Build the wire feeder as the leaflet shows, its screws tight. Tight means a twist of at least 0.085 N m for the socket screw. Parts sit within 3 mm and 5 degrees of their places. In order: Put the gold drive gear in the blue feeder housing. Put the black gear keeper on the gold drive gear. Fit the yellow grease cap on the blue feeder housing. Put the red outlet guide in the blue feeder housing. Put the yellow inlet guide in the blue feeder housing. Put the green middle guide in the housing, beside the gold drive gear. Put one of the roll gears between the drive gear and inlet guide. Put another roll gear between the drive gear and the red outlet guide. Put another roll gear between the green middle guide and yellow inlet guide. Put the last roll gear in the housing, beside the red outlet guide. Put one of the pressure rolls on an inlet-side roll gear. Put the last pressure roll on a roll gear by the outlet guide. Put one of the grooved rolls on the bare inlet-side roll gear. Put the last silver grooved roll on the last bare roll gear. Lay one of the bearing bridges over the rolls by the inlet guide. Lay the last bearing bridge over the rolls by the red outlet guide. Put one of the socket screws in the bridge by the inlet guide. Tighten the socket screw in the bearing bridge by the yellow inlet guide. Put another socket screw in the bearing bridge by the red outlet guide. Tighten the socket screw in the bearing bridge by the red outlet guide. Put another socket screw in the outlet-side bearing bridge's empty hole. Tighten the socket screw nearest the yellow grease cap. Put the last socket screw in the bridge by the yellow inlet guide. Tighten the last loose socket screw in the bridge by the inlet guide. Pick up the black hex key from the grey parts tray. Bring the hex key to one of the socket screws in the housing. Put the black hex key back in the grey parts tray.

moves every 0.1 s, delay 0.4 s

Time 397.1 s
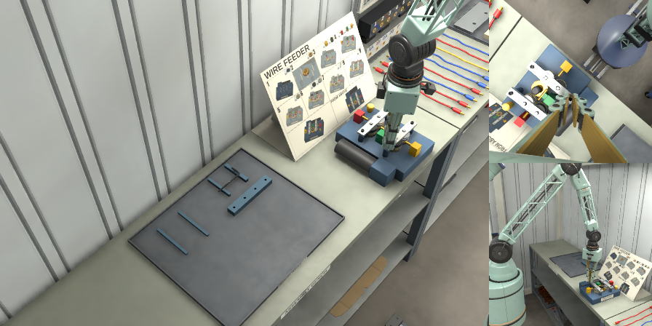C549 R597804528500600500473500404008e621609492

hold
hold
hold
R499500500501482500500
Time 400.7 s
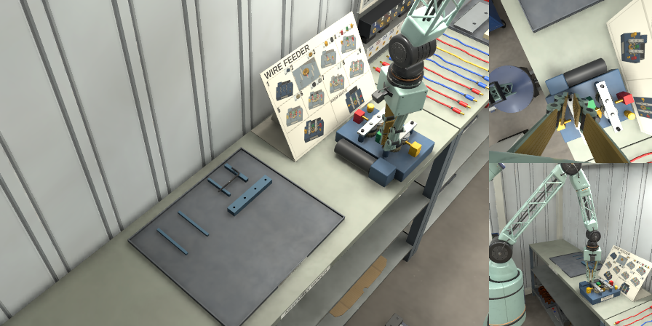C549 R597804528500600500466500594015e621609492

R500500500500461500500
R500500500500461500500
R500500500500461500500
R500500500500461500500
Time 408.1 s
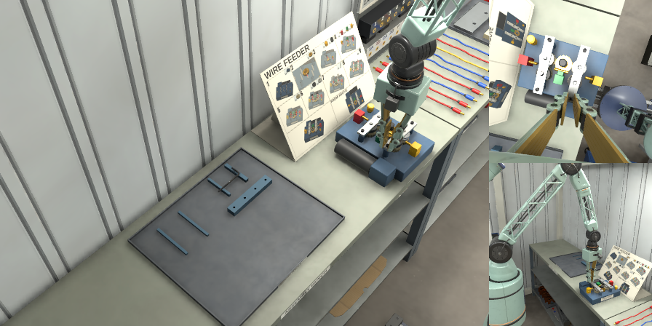C549 R597804528500600500585500447015e621609492

R500500500500461499500
R500500500500461500500
R500500500500461500500
R500500500500461500500
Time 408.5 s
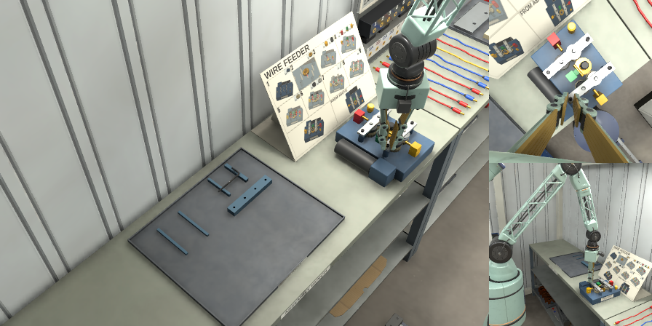C549 R597804528500600500600500505015e621609492

R500501500500461500500
R500500500500461500500
R499500500500461500500
R500500500500461500500
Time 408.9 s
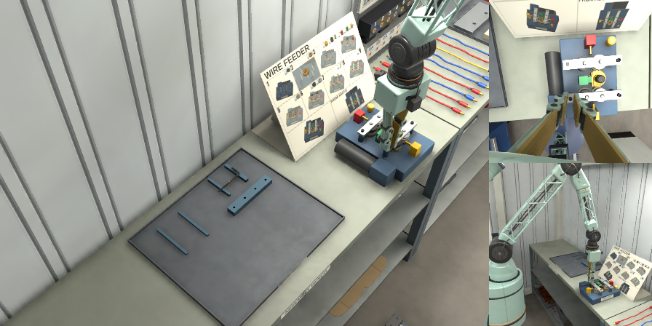C549 R597804528500600500579500561015e620609492

R500500500500461500500
R500500500500461500500
R500501500500461500500
R500500500500461500500
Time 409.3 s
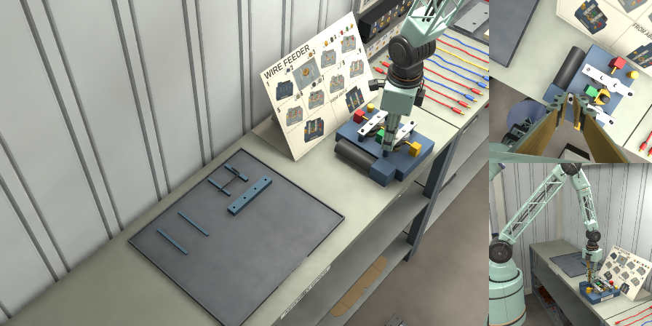C549 R597804528500600500530500595015e620609492

R500500500500461500500
R500500500500462500500
R500501500500462500500
R500500500500461500500
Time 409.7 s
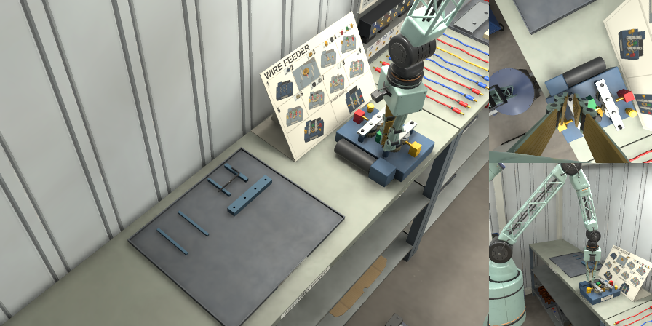C549 R597804528500600500470500595015e620609492

R500501501500461500500
R500501500500461500500
R500500500500467500485
R500500500500483500500
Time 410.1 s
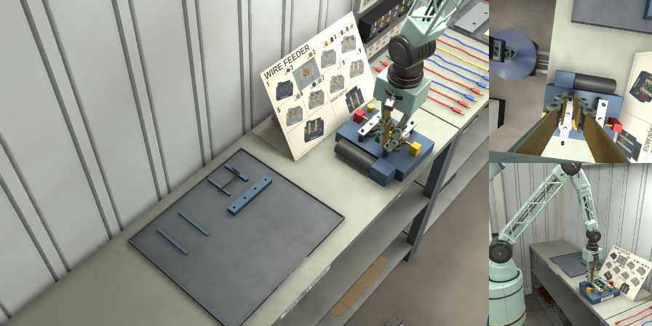C549 R597804528500600500421500562015e620609492

R500501500500496500500
R500500500
hold
hold
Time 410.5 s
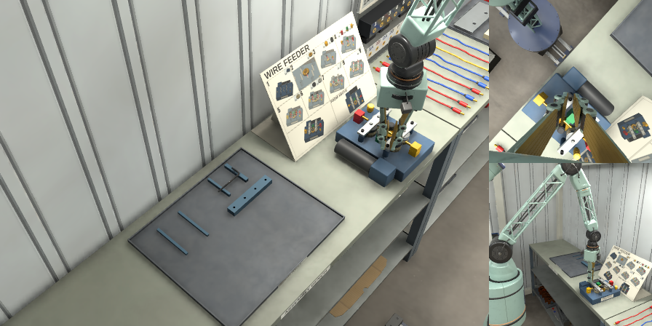C549 R597804528500600500400500510015e620609492

hold
hold
R500500500500516500500
R500501500500533500500
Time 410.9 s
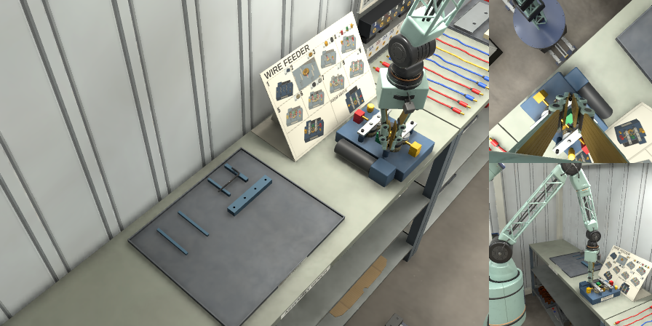C549 R597804528500600500400500506008e620609492

R500501500500539500500
R500501500500539500500
R500501500500539500500
R500501500500539500500
R500501500500538500500
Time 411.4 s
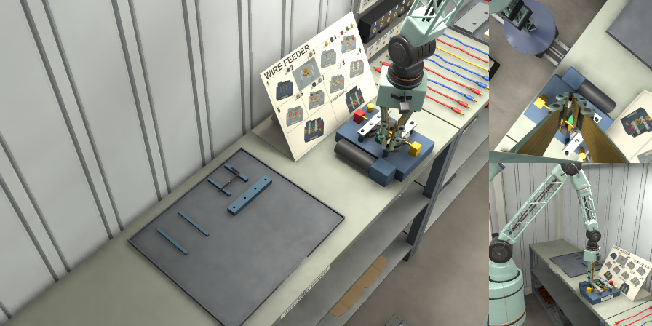C549 R597804528500600500403500523008e620609492

R500501500500538500500
R500501500500539500500
R500501500500539500500
R500501500500539500500
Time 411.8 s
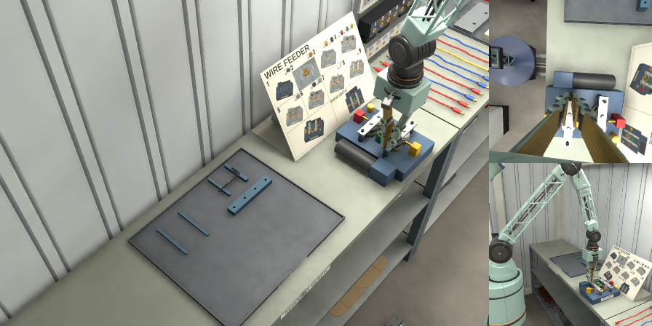C549 R597804528500600500439500579008e620609492

R500501500500539500500
R500501500500538500500
R500501500500538500500
R500501500500539500500
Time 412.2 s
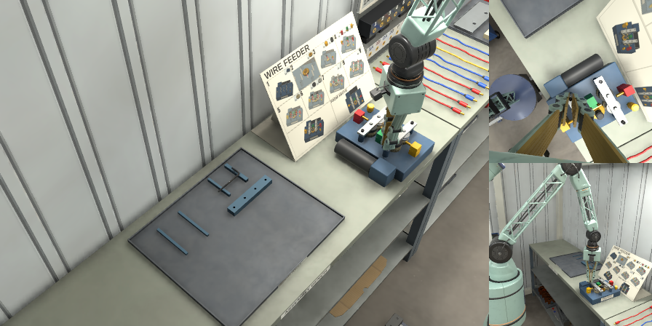C549 R597804528500600500495500600008e620609492

R500501500500539500500
R500501500500539500500
R500501500500540500500
R500500500500540500500
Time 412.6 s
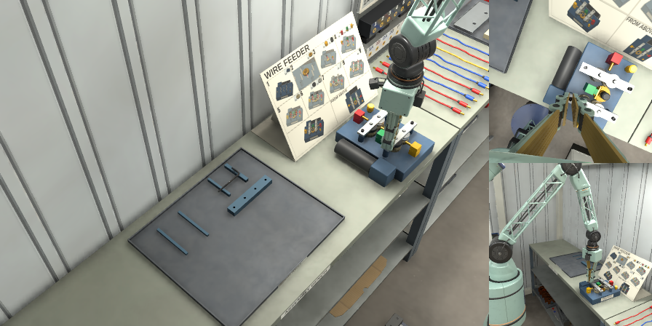C549 R597804528500600500545500589008e620609492

R500500500500540500500
R500500500500541500500
R500500500500541500500
R500500500500540500500
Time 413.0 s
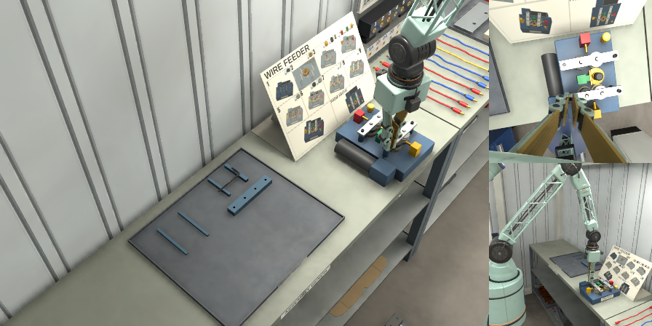C549 R597804528500600500592500540008e620609492

R500500500500541500500
R500500500500541500500
R500500500500541500500
R500499500500541501500
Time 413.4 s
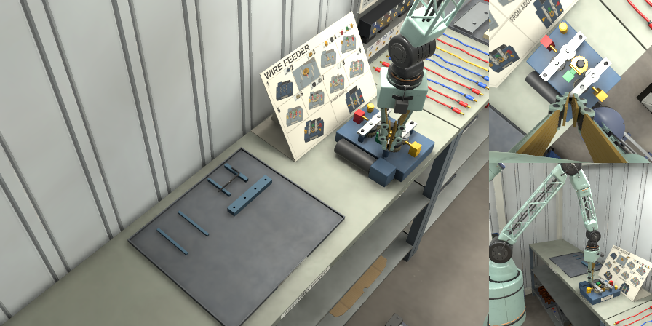C549 R597804528500600500598500479008e620609492

R500499500500541501500
R500500500500540500500
R499500500499539499500
R499500500500539500500
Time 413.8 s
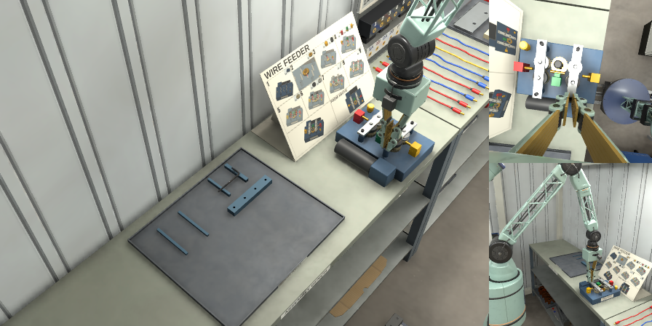C549 R597804528500600500567500425008e620610492

R500500500501539501500
R500500500501537501500
R500500500499524500500
R500501500499509499500
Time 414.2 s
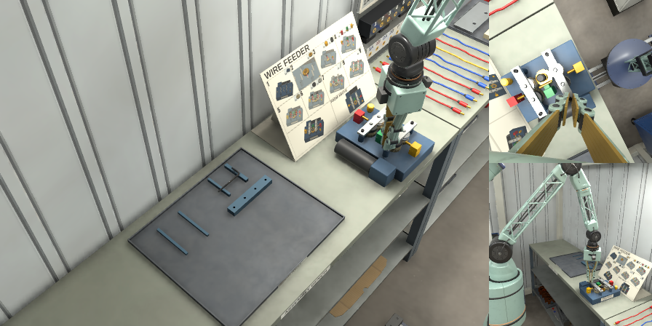C549 R597804528501600499511499401008e620610492

hold
hold
R500501500500500500510
R500501500499500500507
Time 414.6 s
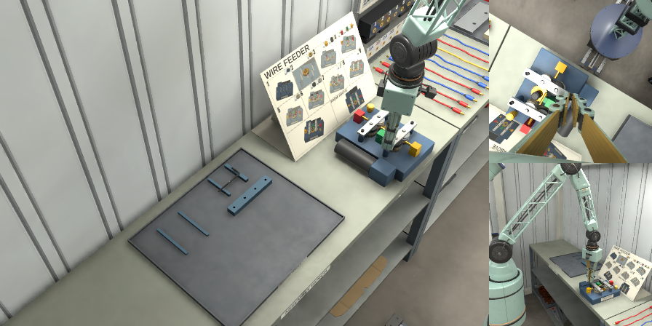C549 R597804529500600500462499407008e621609492

hold
hold
hold
hold
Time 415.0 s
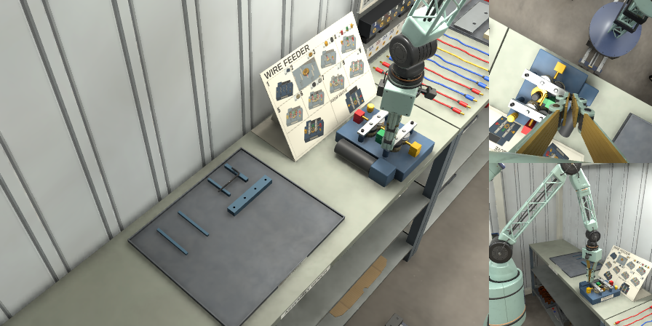C549 R597804528500600501461500408008e621609492

hold
hold
R500500500
hold
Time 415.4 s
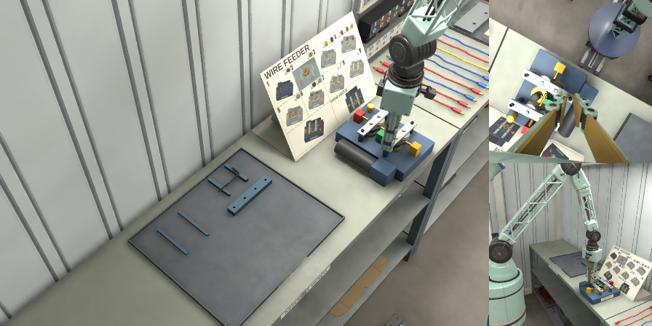C549 R597804528500600500461500408018e621609492

hold
R499489500
R497479499500498499495
R488480497502485498500
R477489496503471496500
R468498494503460494500
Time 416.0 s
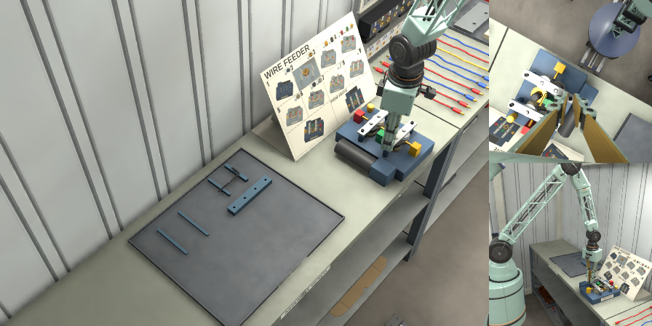C549 R597804528500600500461500408015e621609492

R463503493504454494500
R461506493504453494500
R461506492505453493500
R460506492505453493500
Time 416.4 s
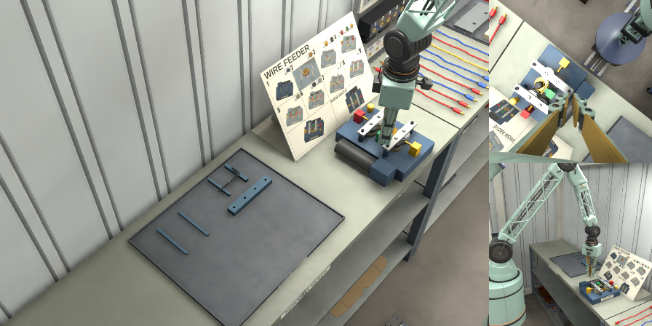C549 R592797527502600503483503402010e619605484

R460506492504454494500
R461506493504455494500
R461506493504455493500
R460505492504456493500
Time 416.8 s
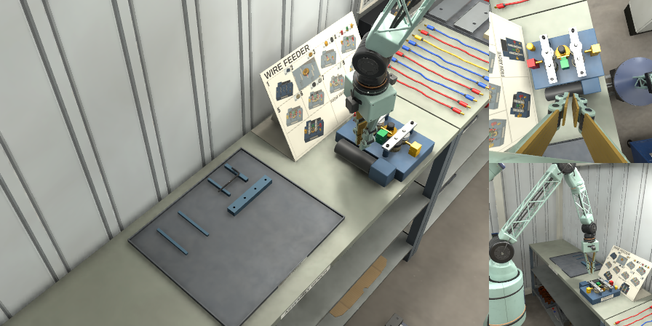C549 R576798524508599512552506415010e604608477

R461505493505456493500
R461506493505456493500
R460506492505457493500
R460505493505458492500
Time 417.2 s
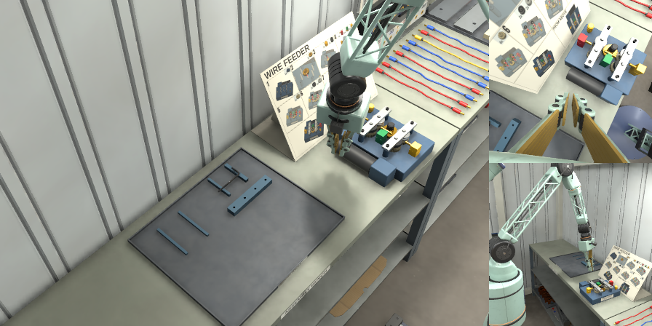C549 R558801520507597523595501470010e591612470

R460505493506458492500
R460505493506459493500
R460504493507460493500
R460504493507460492500
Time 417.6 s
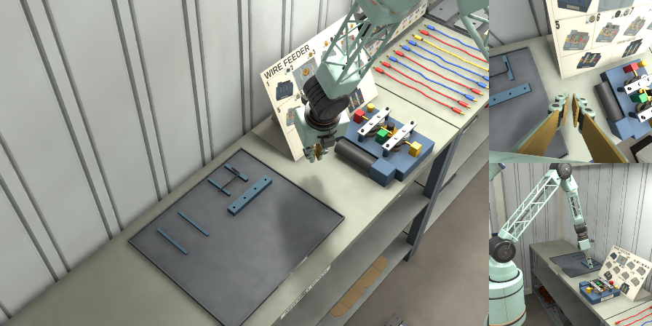C549 R541804517500595532592488536010e581616463

R460505493507460492500
R460504493508460493500
R460505493508461493500
R460505493509461493500
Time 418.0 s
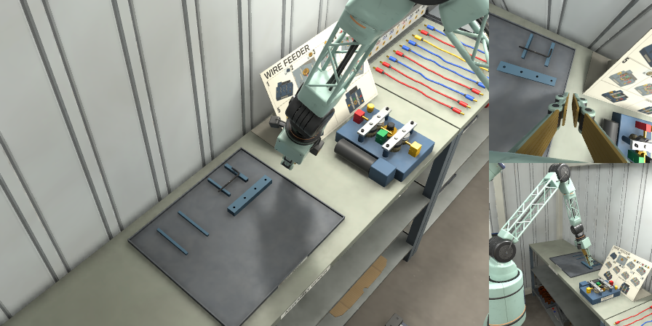C549 R523806513491592538550471582010e573621458

R460504494510462493500
R462505495510463493500
R465508497509466494500
R474510502505480497500
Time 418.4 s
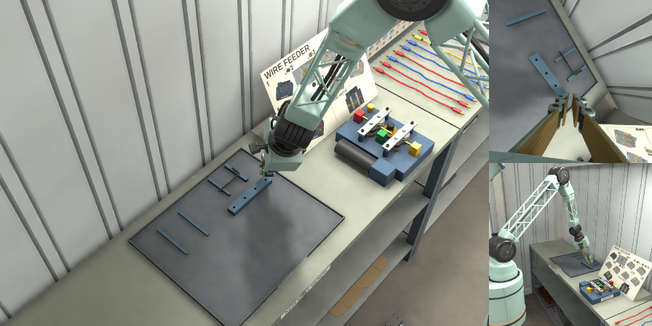C549 R506809509480590540490458590010e566626455

R484512506502493500500
R492509506
R498505503
R500501501
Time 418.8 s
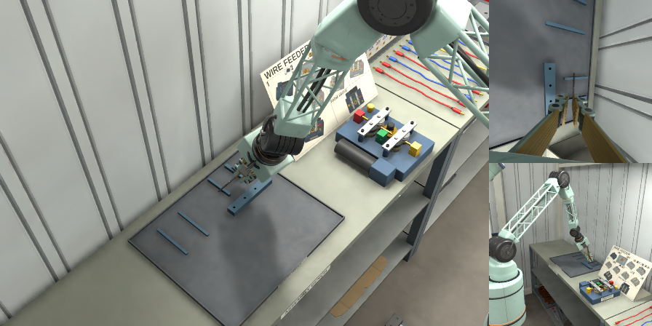C549 R490813506469587538440451563010e561631454

R500501501
hold
hold
R498506503500501501500
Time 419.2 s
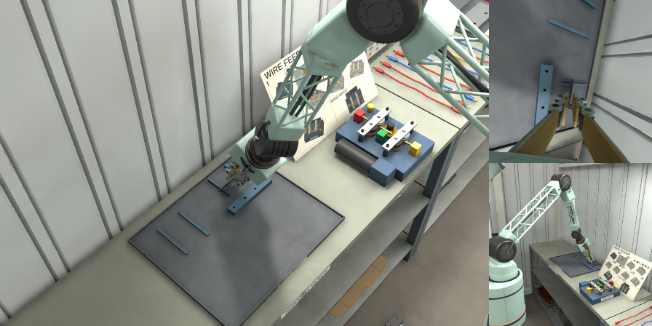C549 R485817507468587538435450558010e558636455

R497512505
R496514506
R497509505
R498506503
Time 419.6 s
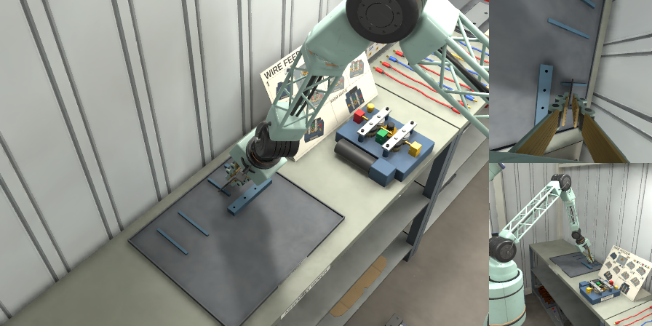C549 R485817507467586538436450558010e558636456

hold
R499500501
hold
R500501500500501500490
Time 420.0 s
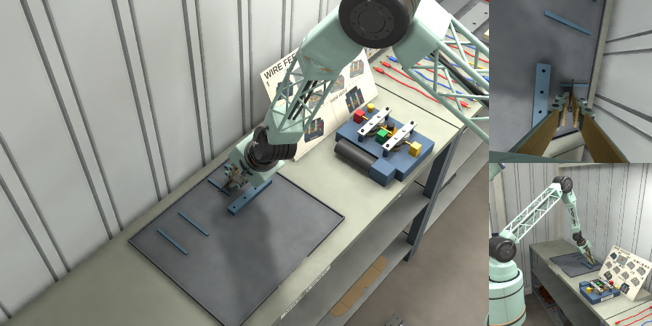C549 R484822510467586538437450559010e555641458

hold
R500500500500500500500
hold
hold
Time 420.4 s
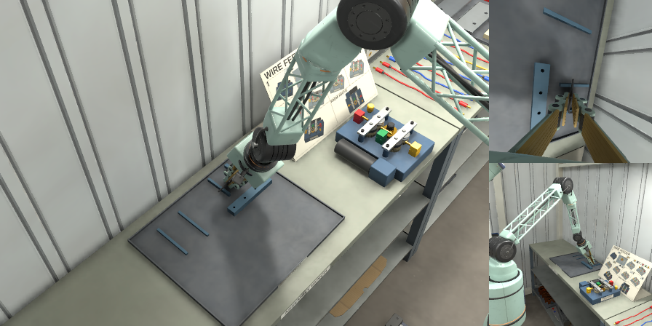C549 R484823510467586538437450559010e555641458

hold
R500489500
R502478500500499499500
R514472502504496495500
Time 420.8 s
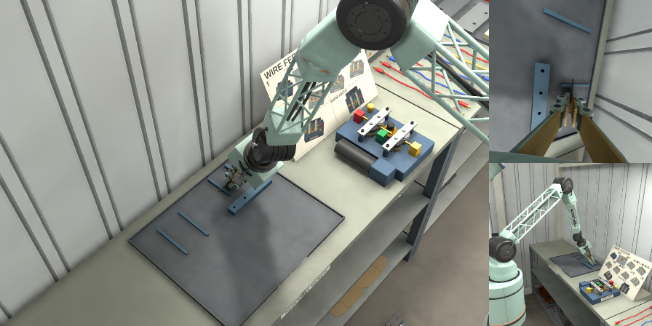C549 R484823510467586538437450559004e554642458

R526476506508493491500
R535482508512490487500
R541488510514489483500
R544492510515489480500
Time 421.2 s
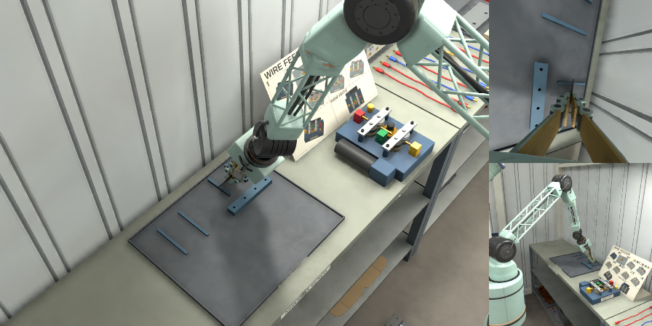C549 R485816510467586539435450557004e557638457

R546492510514489477500
R546491510513490475500
R546492511512491474500
R545492510510491473500
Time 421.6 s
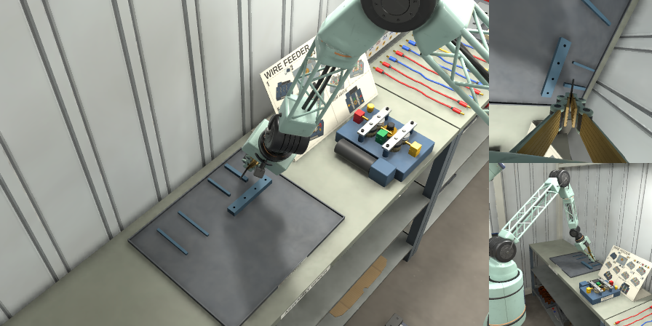C549 R500809514476584549418455536004e562630454

R546491510509491471500
R547490510507492470500
R548490511505493469500
R548491511503494468500
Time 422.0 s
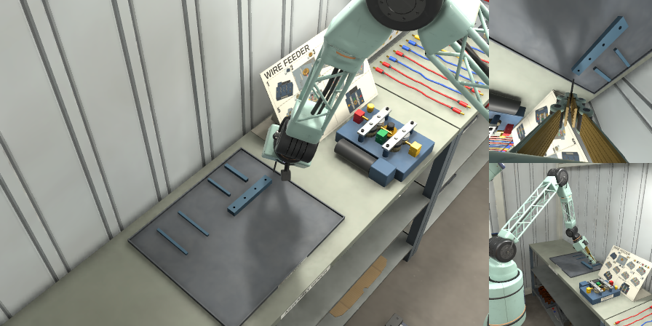C549 R520804519493579561403481514004e564627452

R547491511500496468500
R547491510498498468500
R548490510494499467500
R549489511492500467500
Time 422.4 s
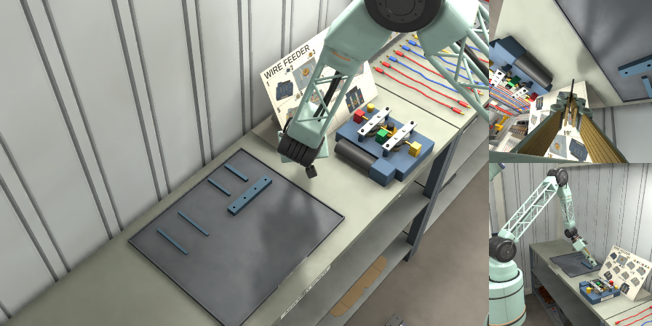C549 R540800524516572567403523499004e563627451

R549490511488502469500
R548491510486504471500
R541495509486505476500
R530503507488505482500
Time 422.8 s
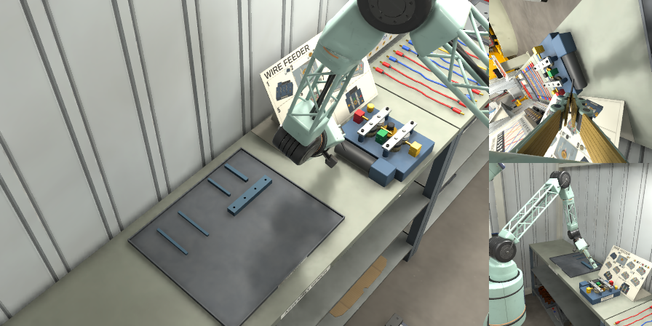C549 R561795529543562565423564490004e562631455

R517511504494503489500
R507515501499501495500
R501511500
R500505500
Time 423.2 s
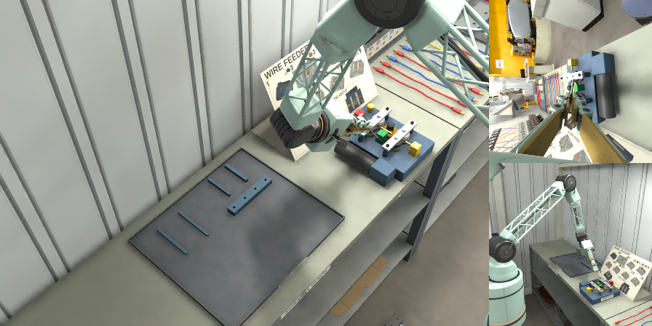C549 R580792533568554550451584477004e562637467

hold
R500500500499500501500
hold
hold
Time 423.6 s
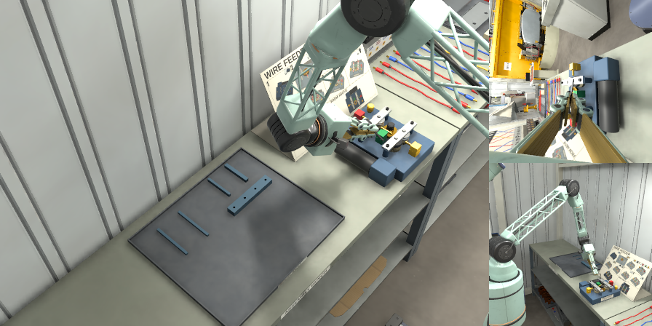C549 R583797534573550547457587475004e559645472

hold
R500501499500501500500
R500502499500502500500
R501502500
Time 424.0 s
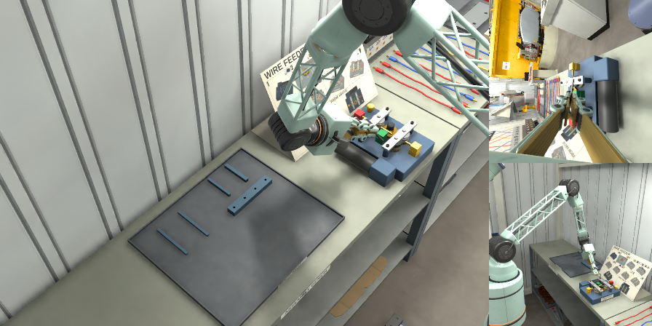C549 R583797534572551547456586475004e559645472

R502502501500501499500
R501502500
R499502500
R500502500500500500500
R500502500
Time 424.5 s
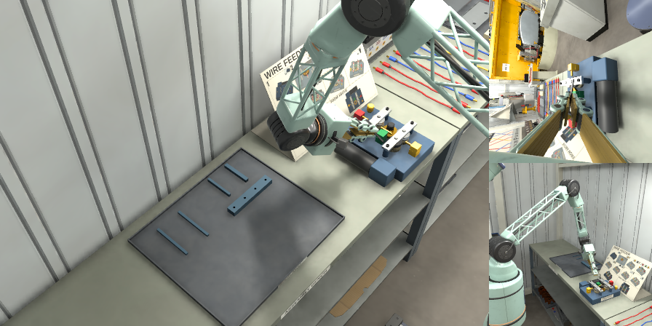C549 R583798534573551546456586475004e559645473

hold
hold
R499500500500502500500
R498500499500506500500
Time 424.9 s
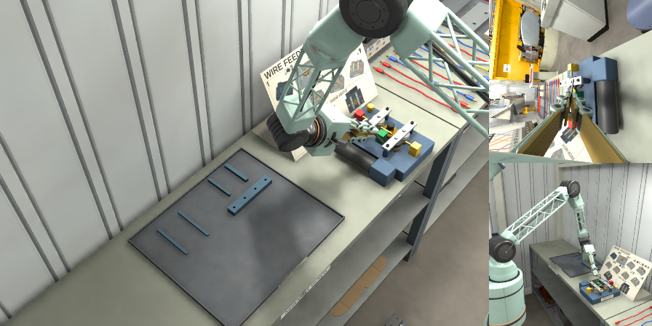C549 R583799534574550545456587476004e559647473

R496501500500510500500
R496501500500512501500
R496501500500512501500
R495501500501512501500
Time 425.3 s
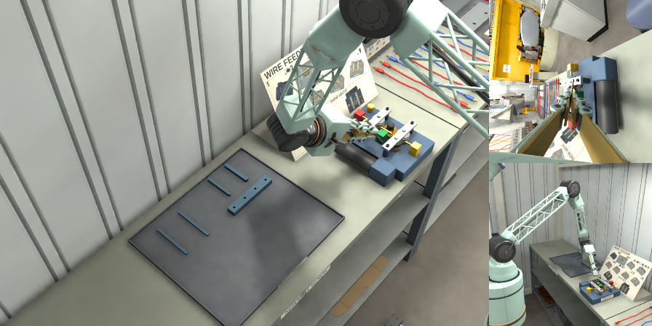C549 R583799534574550545456587477004e558647473

R494501500501513501500
R494501500501514501500
R494501501501513502500
R494501501502512501500
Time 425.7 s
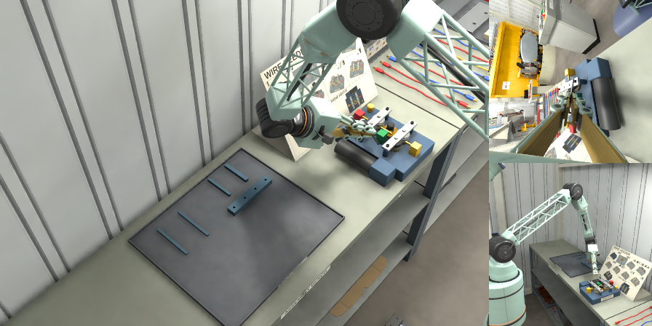C549 R581799534582550529453587484004e558652479

R494501501502511501500
R495501501501508501500
R500501500501498502500
R504501499501489501500
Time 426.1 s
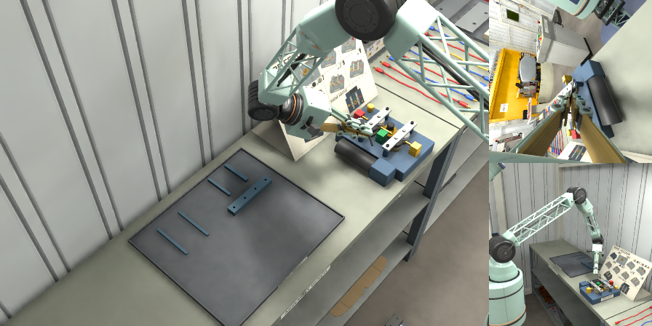C549 R579799534586550511451587495004e559659487

R503500499501489501500
R501499500
R500497501
R500496501
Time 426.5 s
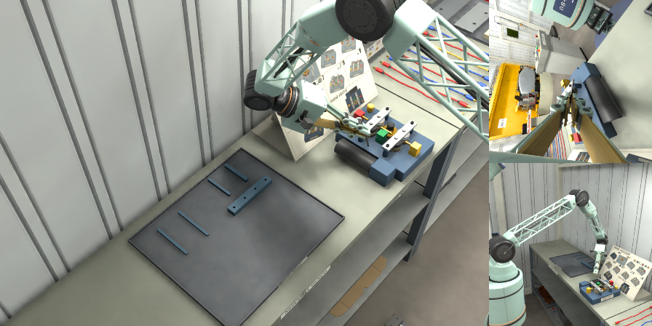C549 R578799534587550503450587500004e560661490

R500495500
R500496500500499499500
R500497500500499499500
hold
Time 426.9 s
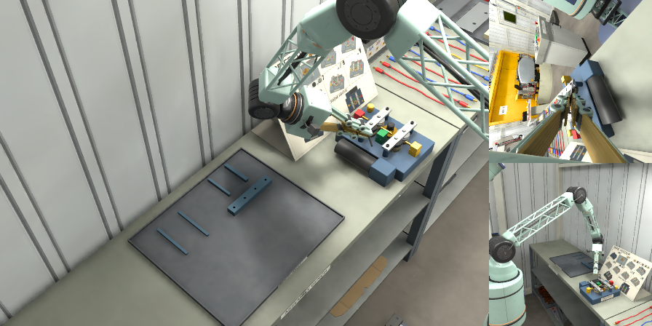C549 R579799534585551511449586496004e560657486

hold
hold
R505494504502493497500
R511489509504485493500
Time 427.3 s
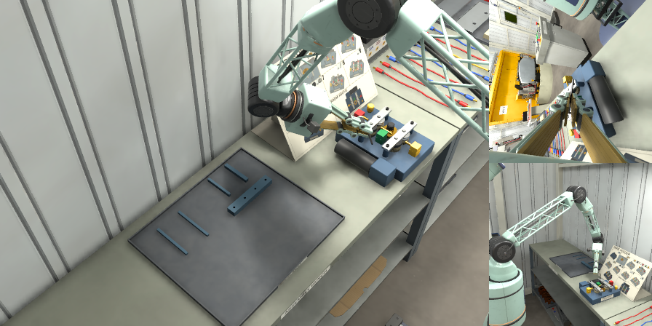C549 R579797534586550512450586496004e560656485

R518491513505476490500
R522496518505468487500
R523498519503465487500
R522498518501466489500
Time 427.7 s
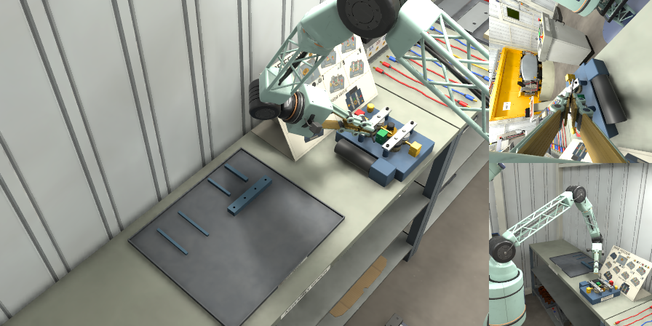C549 R580796535586549515452587495004e560656485

R522498518497469493500
R523499518494472497500
R524500518492475499500
R524500518491478502500
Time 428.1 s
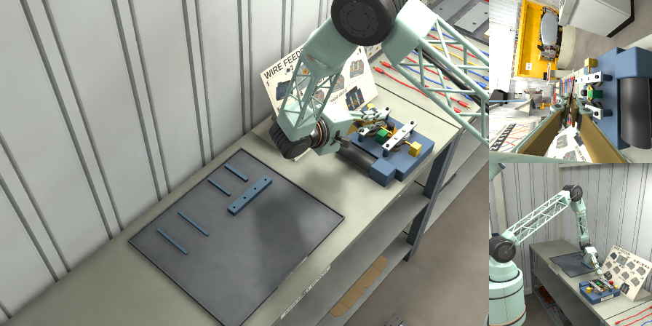C549 R590793544576531558475595482004e556654477

R524500518490481505500
R524500518490484508500
R524500517490486510500
R519504513492490509500
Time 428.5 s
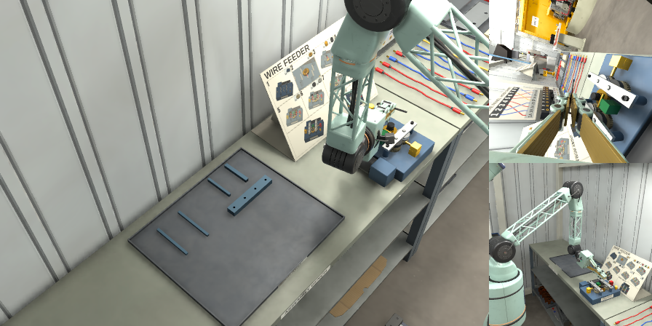C549 R599793551551532580489594469004e562648480

R512510508495494506500
R504511504497497503500
R502506502499499501500
hold
